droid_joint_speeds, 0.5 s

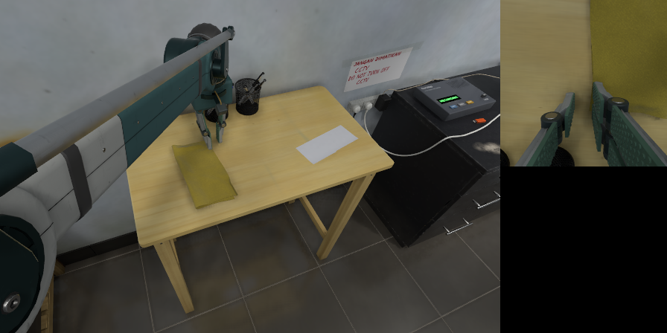R joints 76 72 109 0 90 -33, 319 -1144 776, 0 0 -100, 68 73 0, 26. Torso joints 121. Camera -25 -568 1422, 23 -61 -76, -92 -39 4

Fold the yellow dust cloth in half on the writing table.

[0.00, -0.18, -0.05, 0.00, 0.00, 0.00, 0.60, 0.000]
